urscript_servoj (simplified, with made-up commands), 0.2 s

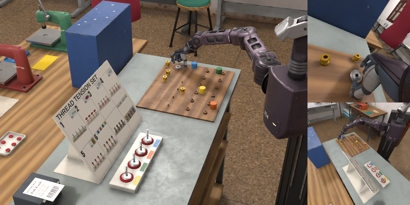R joints 89 106 -110 61 101 -34 17, 250 -731 19, 18 10 -98, 49 -87 0, 29, tips 13 11 91, 13 68 91, 6 37 62, -8 34 55, -18 33 50. Torso joints 605. Base. Camera 834 1130 1127, -19 -80 -57, -97 25 -2
servoj([1.5617, 1.8544, -1.9132, 1.0688, 1.7696, -0.5923, 0.3006])
rq_move(164)
set_thumb([0.013, 0.011, 0.091])
set_index([0.013, 0.068, 0.091])
set_middle([0.006, 0.037, 0.062])
set_ring([-0.008, 0.034, 0.055])
set_little([-0.018, 0.033, 0.050])
set_torso([0.605])
set_base([0.000, 0.000, 0.0000])

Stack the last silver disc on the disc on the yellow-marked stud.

servoj([1.5730, 1.8428, -1.9695, 1.0581, 1.8039, -0.5526, 0.2881])
set_thumb([0.013, 0.010, 0.091])
set_ring([-0.008, 0.033, 0.055])
